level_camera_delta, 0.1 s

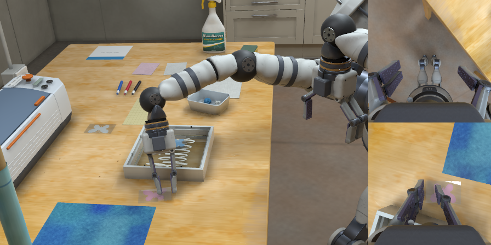R -104 746 1007, 9 89 -45, -99 5 -9, 26. L 289 555 930, 0 100 0, -57 0 82, 120. Camera 773, -4 48 87, 100 8 0

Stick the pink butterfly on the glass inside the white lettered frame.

R500503500 L500500500
